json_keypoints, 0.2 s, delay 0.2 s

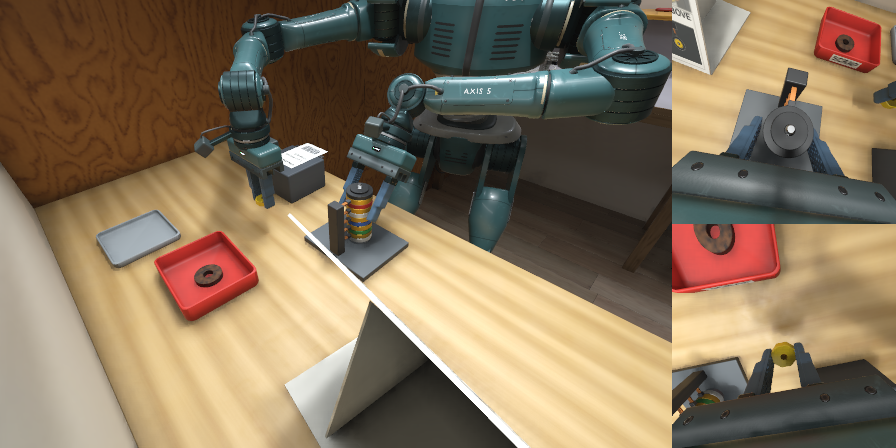R 539 -297 71, 0 0 -100, -34 -94 0, 29. L 511 -100 85, 54 -20 -82, -34 -94 0, 60. Base. Camera 981 94 443, -70 -36 -62, -44 90 -3
{"right": {"points": [539.3, -296.7, 190.6, 547.9, -273.7, 70.6, 531.0, -319.7, 70.6]}, "left": {"points": [446.2, -75.9, 182.7, 497.3, -137.3, 84.7, 524.8, -62.6, 84.5]}, "base": [0.0, 0.0, 0.000]}

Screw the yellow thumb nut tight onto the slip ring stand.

{"right": {"points": [534.7, -265.9, 227.2, 537.1, -256.0, 107.2, 532.9, -275.7, 107.1]}, "left": {"points": [445.4, -73.9, 252.0, 496.5, -135.2, 154.0, 524.0, -60.5, 153.9]}, "base": [0.0, -0.1, 0.000]}
